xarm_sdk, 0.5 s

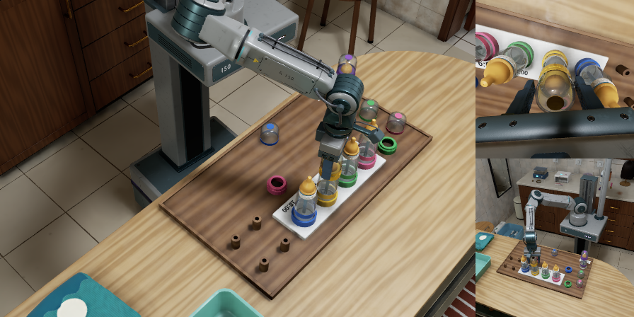R 618 -115 155, 0 0 -100, 42 -91 0, 61. Base. Camera 1181 -906 1260, -49 43 -76, 65 76 1
arm.set_servo_cartesian([618.0, -115.0, 155.1, 179.9, -0.2, 24.8])
arm.set_gripper_position(468)
base.move(0.0, 0.0, 0.0)

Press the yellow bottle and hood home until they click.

arm.set_servo_cartesian([618.6, -114.4, 119.2, 179.9, -0.2, 24.8])
